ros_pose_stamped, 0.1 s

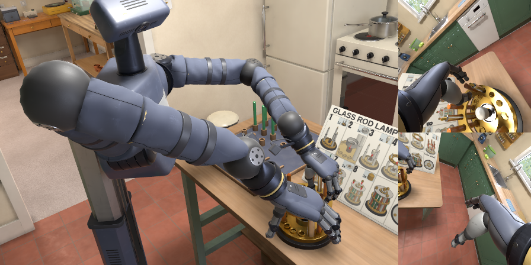R 413 -372 340, 0 0 -100, 100 0 0, 96, tips 15 -12 123, 21 106 124, 4 106 125, -13 107 122, -28 104 102. L 537 -76 178, 5 -3 -100, -70 71 -6, 30, tips 15 -24 125, 24 -69 125, 6 -70 126, -10 -41 65, -22 -39 59. Base. Camera 287 -917 892, -8 87 -49, 99 3 -11
right_pose: {position: {x: 0.4135, y: -0.3721, z: 0.3400}, orientation: {x: -0.707, y: -0.707, z: 0.000, w: 0.001}}
right_gripper: {position: 0.0960}
right_thumb: {thumb_x: 0.0149, thumb_y: -0.0119, thumb_z: 0.1231}
right_index: {index_x: 0.0211, index_y: 0.1056, index_z: 0.1242}
right_middle: {middle_x: 0.0039, middle_y: 0.1062, middle_z: 0.1253}
right_ring: {ring_x: -0.0126, ring_y: 0.1067, ring_z: 0.1216}
right_little: {little_x: -0.0282, little_y: 0.1044, little_z: 0.1022}
left_pose: {position: {x: 0.5373, y: -0.0757, z: 0.1779}, orientation: {x: -0.377, y: 0.926, z: -0.023, w: 0.018}}
left_gripper: {position: 0.0302}
left_thumb: {thumb_x: 0.0145, thumb_y: -0.0242, thumb_z: 0.1246}
left_index: {index_x: 0.0237, index_y: -0.0690, index_z: 0.1254}
left_middle: {middle_x: 0.0063, middle_y: -0.0697, middle_z: 0.1258}
left_ring: {ring_x: -0.0098, ring_y: -0.0410, ring_z: 0.0653}
left_little: {little_x: -0.0215, little_y: -0.0394, little_z: 0.0590}
base: {forward: 0.0000, left: 0.0000, turn_left: 0.000}

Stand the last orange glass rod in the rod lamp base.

right_pose: {position: {x: 0.4134, y: -0.3719, z: 0.3402}, orientation: {x: -0.707, y: -0.707, z: 0.000, w: 0.000}}
left_pose: {position: {x: 0.5373, y: -0.0758, z: 0.1794}, orientation: {x: -0.377, y: 0.926, z: -0.023, w: 0.018}}
left_gripper: {position: 0.0301}
left_thumb: {thumb_x: 0.0146, thumb_y: -0.0241, thumb_z: 0.1246}
left_index: {index_x: 0.0238, index_y: -0.0695, index_z: 0.1254}
left_middle: {middle_x: 0.0063, middle_y: -0.0698, middle_z: 0.1258}
left_ring: {ring_x: -0.0098, ring_y: -0.0404, ring_z: 0.0655}
left_little: {little_x: -0.0215, little_y: -0.0394, little_z: 0.0594}
